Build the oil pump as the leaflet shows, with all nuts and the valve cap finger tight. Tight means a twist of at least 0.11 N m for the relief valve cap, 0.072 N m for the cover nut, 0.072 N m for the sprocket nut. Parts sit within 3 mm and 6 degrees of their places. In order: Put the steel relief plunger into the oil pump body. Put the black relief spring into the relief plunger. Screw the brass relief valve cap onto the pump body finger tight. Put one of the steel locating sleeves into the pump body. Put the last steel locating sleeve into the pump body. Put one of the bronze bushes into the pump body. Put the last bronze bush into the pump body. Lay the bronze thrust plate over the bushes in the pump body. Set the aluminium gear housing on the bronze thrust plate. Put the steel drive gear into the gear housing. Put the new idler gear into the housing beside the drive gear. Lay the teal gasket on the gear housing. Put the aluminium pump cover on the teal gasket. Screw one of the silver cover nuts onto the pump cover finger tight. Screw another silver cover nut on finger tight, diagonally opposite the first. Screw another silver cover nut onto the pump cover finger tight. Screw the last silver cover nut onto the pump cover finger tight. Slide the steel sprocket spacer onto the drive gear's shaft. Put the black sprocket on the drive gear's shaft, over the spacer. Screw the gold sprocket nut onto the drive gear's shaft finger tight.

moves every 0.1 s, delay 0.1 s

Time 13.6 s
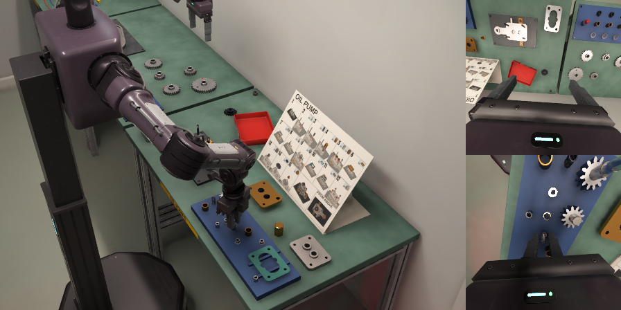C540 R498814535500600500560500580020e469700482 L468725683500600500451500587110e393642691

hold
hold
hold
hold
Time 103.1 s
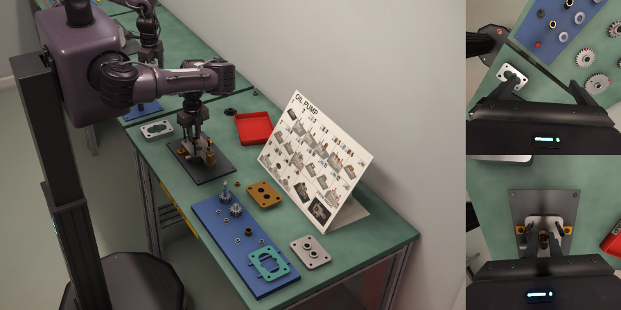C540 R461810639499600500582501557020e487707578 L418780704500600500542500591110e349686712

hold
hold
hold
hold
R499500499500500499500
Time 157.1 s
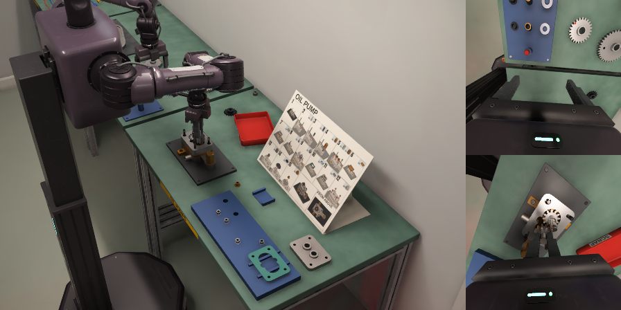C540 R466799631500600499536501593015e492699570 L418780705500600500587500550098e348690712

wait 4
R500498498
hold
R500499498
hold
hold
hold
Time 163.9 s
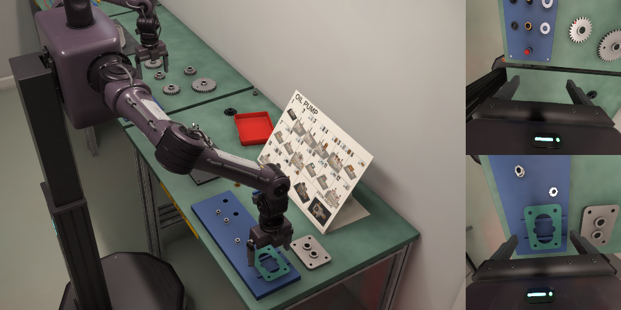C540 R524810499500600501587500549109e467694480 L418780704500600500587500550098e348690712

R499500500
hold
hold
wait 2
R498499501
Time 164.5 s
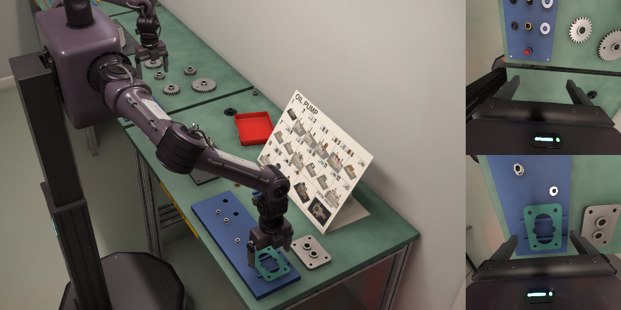C540 R524810499500600501587499549109e467694480 L418780704500600500587500550098e348690712

R498499503
hold
hold
R499502501499500500500
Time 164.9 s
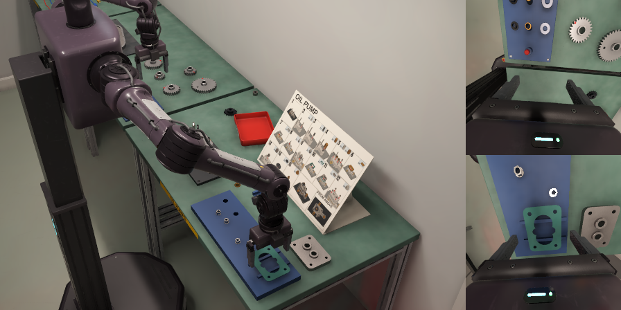C540 R523810499500600501587499549109e467694480 L418780704500600500587500550098e348690712

R499506502
R499511502
R500515501
R500513500
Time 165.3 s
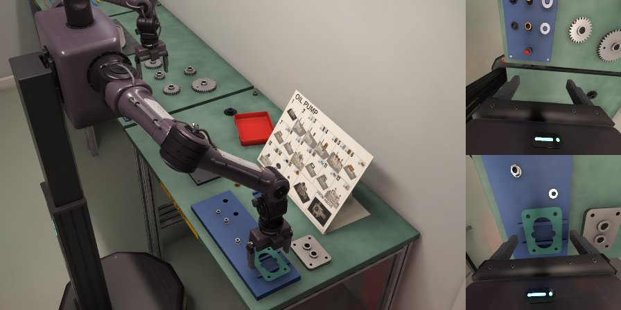C540 R524815500500600500587500550109e470696483 L418780704500600500587500550098e348690712

R498509500
R498504500500500500500
hold
hold
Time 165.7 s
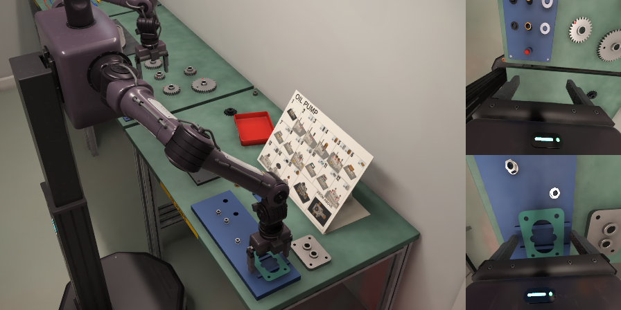C540 R523818500500600500587500550109e472696484 L418780704500600500587500550098e348690712

R499499501500500500460
R500499501500500500460
R500499500500500500460
hold
R498499500500500500460
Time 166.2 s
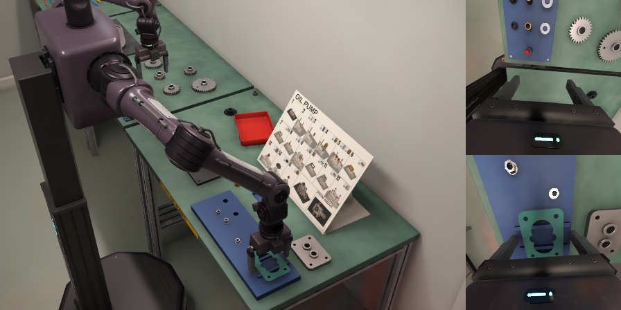C540 R524818500500600500587500550098e472697484 L418780704500600500587500550098e348690712

R498499500500500500460
R499499500500500500490
R499499500500500499490
R499499500500500499490
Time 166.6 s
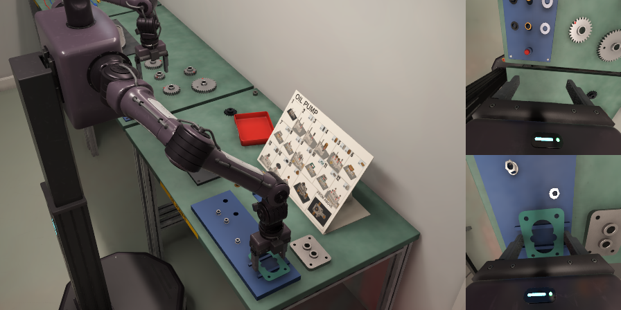C540 R524818500500600500587500550083e472696484 L418780704500600500587500550098e348690712

R499499500500500500500
hold
hold
hold
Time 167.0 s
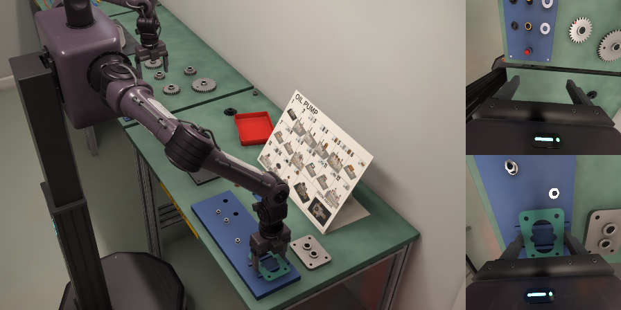C540 R524818500500600500587500550083e472696484 L418780704500600500587500550098e348690712

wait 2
R498494501
R497488503
R494482510
R490480520
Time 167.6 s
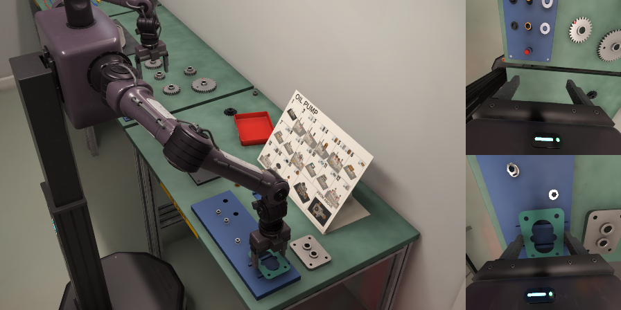C540 R523815501500600500587500550083e469695482 L418780704500600500587500550098e348690712

R485480531
R481482540
R479484546
R477487548
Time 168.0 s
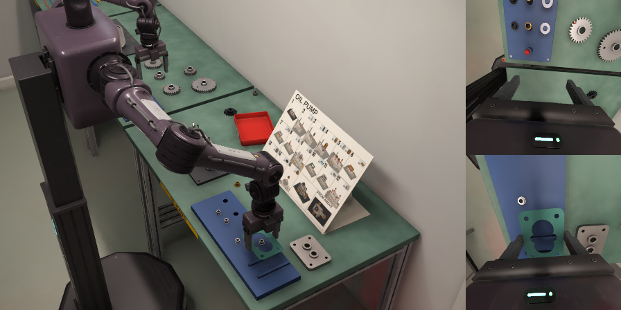C540 R517807516500600500587500549083e467694481 L418780704500600500587500550098e348690712

R477488549
R477488549
R476488549e521498517
R476488548
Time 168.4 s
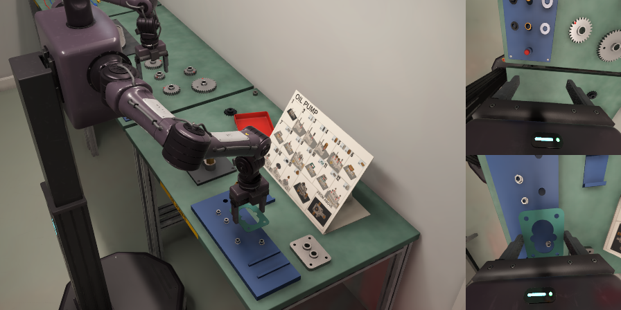C540 R508802535500600500587500550083e471695483 L418780704500600500587500550098e348690712

R478487548
R477488549
R477488549
R477488548e527498538
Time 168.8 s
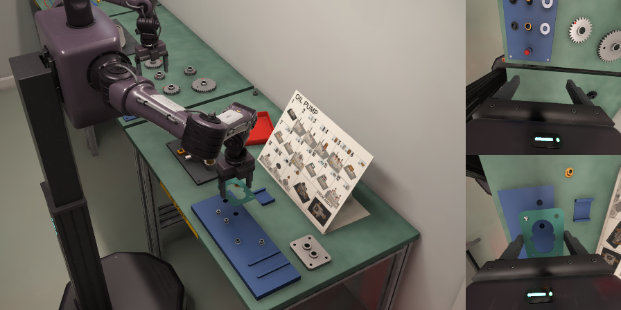C540 R498797557500600500587500550083e481694494 L418780704500600500587500550098e348689712

R477488548
R477488548
R476488548
R477488548e517497553
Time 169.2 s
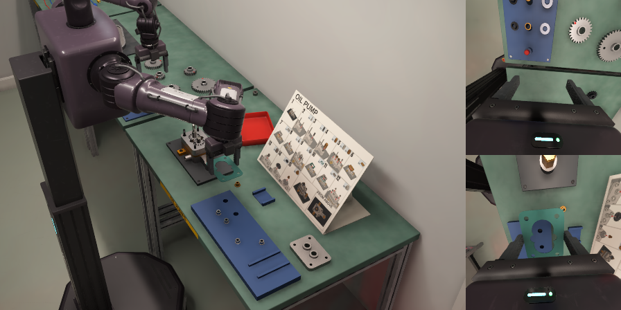C540 R487791582500600500587500550083e494694517 L418780705500600500587500550098e348690712

R477488548e514488557
R478488548e509488558
R478489548e503485558
R477490547e497489558
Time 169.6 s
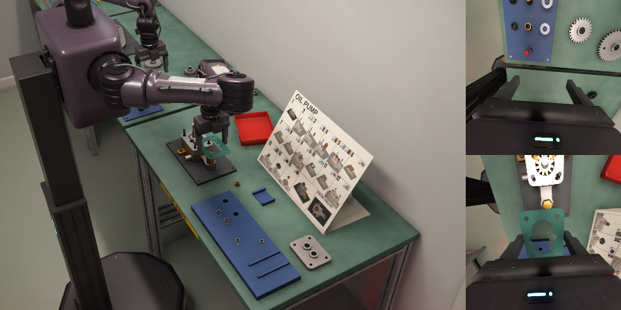C540 R479786601500600500587500549083e498691536 L418780705500600500587500550098e348689712

R477491547e493493555 Le502501501
R477493547e489490553
R480501542e485494550
R484511533e487506538
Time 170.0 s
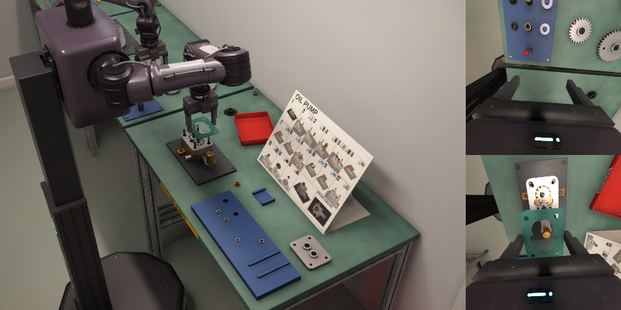C540 R469783624500600500587500549083e496685561 L418780705500600500587500550098e348689712

R489520523e489513528
R494527513e493517519
R497527504501499500500e495518511
R499523499e498520503
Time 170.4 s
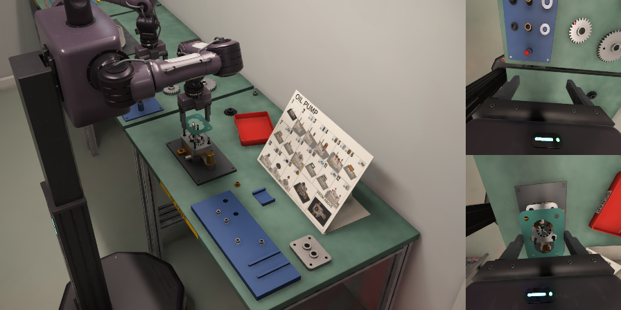C540 R464791635500600499587500549083e491690575 L418780705500600500587500550098e348689712

R500515498e499514501
R499508498e499508501
R499502499
hold
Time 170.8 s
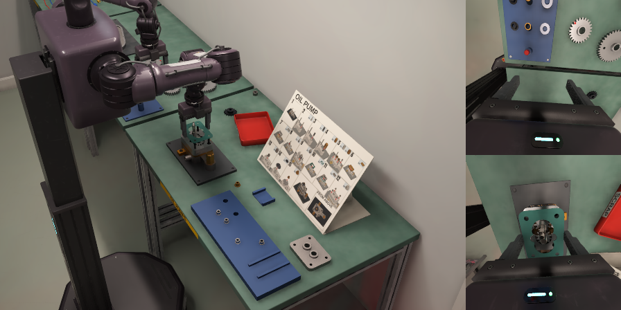C540 R463799635500600500586500550083e490696575 L418780705500600500587500550098e348690712

hold
hold
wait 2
R500499497
hold
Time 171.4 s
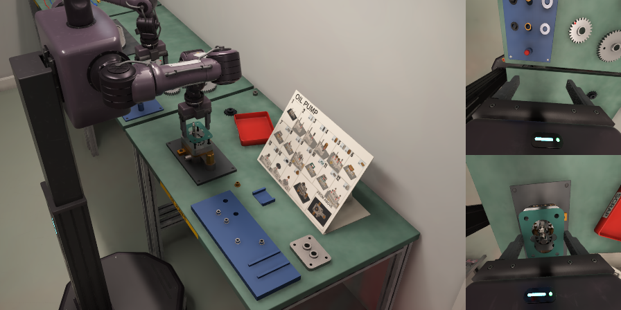C540 R463799635500600500586500550083e490696575 L418780705500600500587500550098e348690712

R500500497
hold
hold
hold
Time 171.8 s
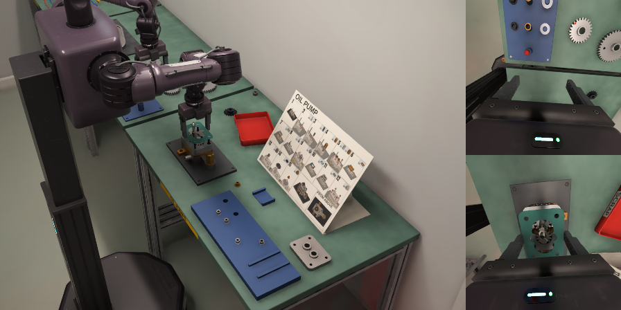C540 R464799635500600500586500550083e490696575 L418780705500600500587500550098e348690712

R499499499
R499500500500501500500
R499502501
R499504500
R499504499
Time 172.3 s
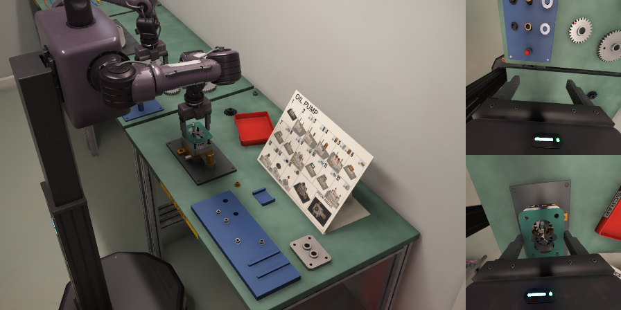C540 R463800636500600500587500549083e490697576 L418780705500600500587500550098e348690712

R499505498
R500505498
R500505499
R499505499
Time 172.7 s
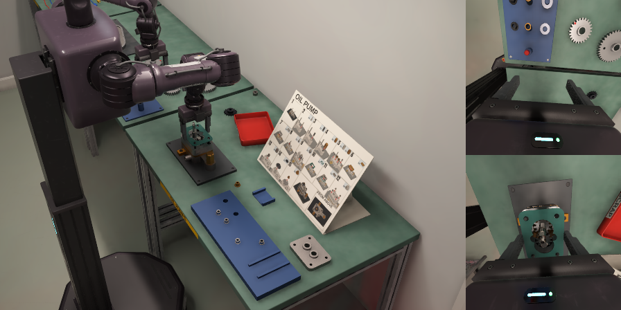C540 R463803635500600500587500550083e490698576 L418780705500600500587500550098e348690712

R499505499
R500504499
R500504499
R499505498
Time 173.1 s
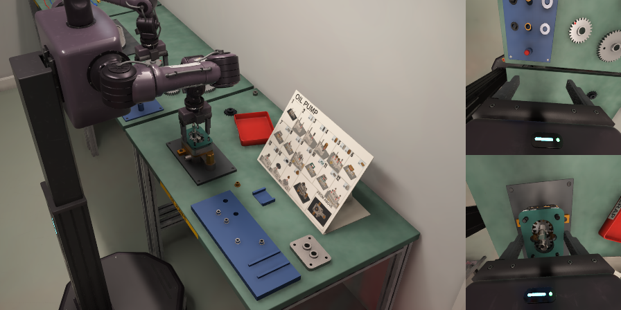C540 R463805636500600500587500550083e489700576 L418780705500600500587500550098e348690712

R499505498
R500505498
R500503499
R500499498
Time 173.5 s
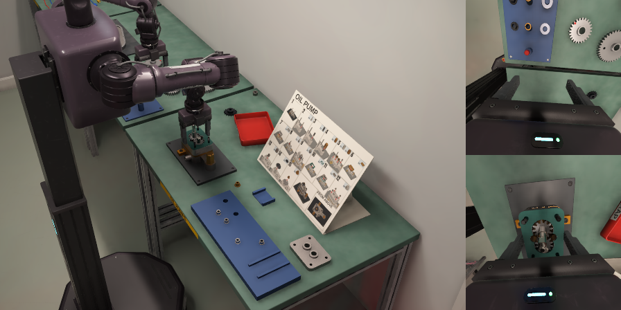C540 R463807636500600500587500550083e489701577 L418780705500600500587500550098e348690712

hold
hold
hold
hold
hold
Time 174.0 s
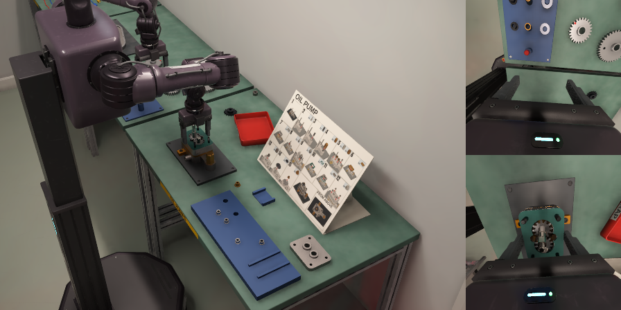C540 R463807635500600500587500550083e489701576 L418780705500600500587500550098e348690712

R499499499500500500515
hold
hold
hold
R500500498
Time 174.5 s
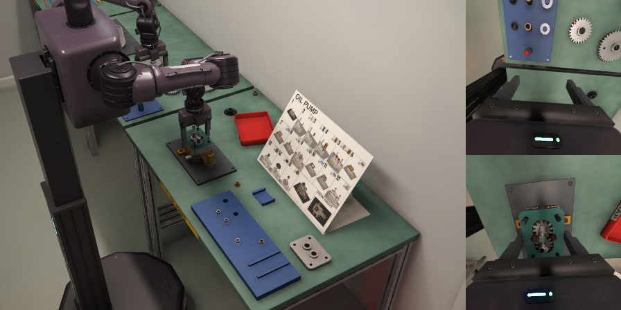C540 R463806636500600500587500550083e489701577 L418780705500600500587500550098e348690712

hold
R500498498
R500492499
R500484499
